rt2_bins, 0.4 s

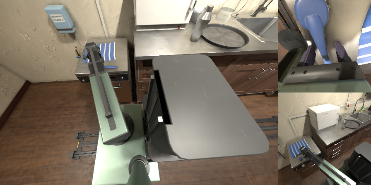R 244 -531 735, 0 0 -100, 1 -100 0, 60. Base. Camera -49 102 1314, -3 -52 -85, -100 7 0

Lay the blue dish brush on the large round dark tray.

0 128 128 128 128 128 128 223 128 128 128
